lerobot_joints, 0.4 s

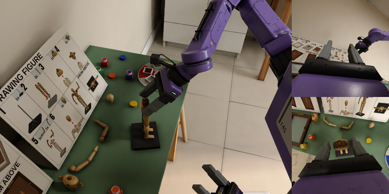R joints 140 55 49 132 51 68 57, 513 -176 174, 67 7 -74, 10 -100 0, 67. L joints 65 47 58 129 -134 114 88, 370 75 153, 64 -33 69, -52 -85 8, 52. Torso joints 606. Base. Camera 527 435 807, -2 -71 -71, -100 2 0
{"right_j1.pos": 140.2, "right_j2.pos": 55.1, "right_j3.pos": 49.2, "right_j4.pos": 131.5, "right_j5.pos": 51.2, "right_j6.pos": 67.9, "right_j7.pos": 57.1, "right_grip.pos": 71, "left_j1.pos": 64.7, "left_j2.pos": 47.0, "left_j3.pos": 57.8, "left_j4.pos": 128.6, "left_j5.pos": -134.1, "left_j6.pos": 114.3, "left_j7.pos": 88.5, "left_grip.pos": 55, "t1.pos": 605.6, "forward.pos": 0.0, "left.pos": 0.0, "turn_left.pos": 0.0}

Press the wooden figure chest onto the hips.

{"right_j1.pos": 145.8, "right_j2.pos": 49.8, "right_j3.pos": 55.0, "right_j4.pos": 128.0, "right_j5.pos": 59.7, "right_j6.pos": 74.5, "right_j7.pos": 54.4, "right_grip.pos": 59, "left_j1.pos": 64.8, "left_j2.pos": 47.0, "left_j3.pos": 57.8, "left_j4.pos": 128.5, "left_j5.pos": -134.0, "left_j6.pos": 114.3, "left_j7.pos": 88.7, "left_grip.pos": 55, "t1.pos": 605.7, "forward.pos": 0.0, "left.pos": 0.0, "turn_left.pos": 0.0}
